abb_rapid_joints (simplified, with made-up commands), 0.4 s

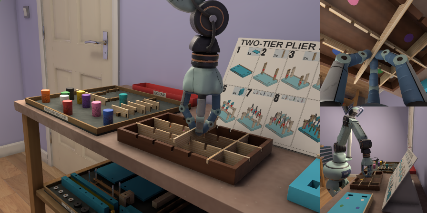R joints 22 32 91 8 48 40, 489 -196 56, 2 3 -100, 39 -92 -2, 7, tips 0 -13 146, 8 6 146, -9 6 146. Torso joints 230. Base. Camera 84 -712 280, 48 84 -26, 87 -49 4
MoveAbsJ [22.1,32.2,90.6,7.7,48.3,40.1], v10, fine, tool0;
g_MoveTo 7.1;
Set_thumb [0.0,-13.3,145.9];
Set_index [8.3,5.8,145.7];
Set_middle [-9.3,6.1,146.1];
Set_torso [230.0];
Set_base [0.0,0.0,0.0];

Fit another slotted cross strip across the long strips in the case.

MoveAbsJ [21.4,31.1,91.3,7.1,48.6,41.3], v30, fine, tool0;
g_MoveTo 21.3;
Set_thumb [0.0,-18.0,146.1];
Set_index [18.4,10.4,146.7];
Set_middle [-17.4,9.8,146.1];
